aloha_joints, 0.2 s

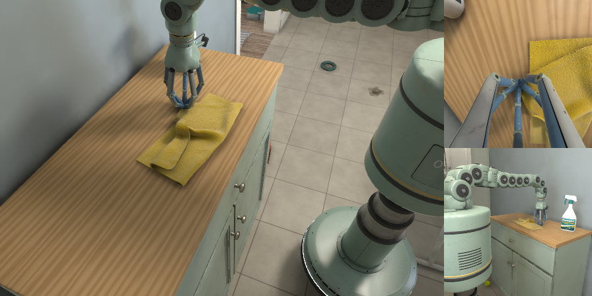R joints 77 32 5 -3 1 30 -107, 104 -677 922, 1 -9 -100, 93 36 -2, 6, tips 0 -6 192, 5 -2 190, 7 9 189, -6 8 191, -7 -2 192. Torso joints 233. Camera 703 -298 1484, -62 -27 -74, -38 93 -3
[1.342, 0.557, 0.083, -0.055, 0.020, 0.532, -1.871, 0.03, 0.000, -0.006, 0.192, 0.005, -0.002, 0.190, 0.007, 0.009, 0.189, -0.006, 0.008, 0.191, -0.007, -0.002, 0.192, 0.233]

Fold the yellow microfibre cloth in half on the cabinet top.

[1.303, 0.518, 0.105, 0.002, 0.001, 0.494, -1.871, 0.04, 0.000, 0.011, 0.184, -0.013, 0.005, 0.181, -0.003, -0.004, 0.182, 0.007, -0.009, 0.182, 0.017, 0.005, 0.181, 0.233]
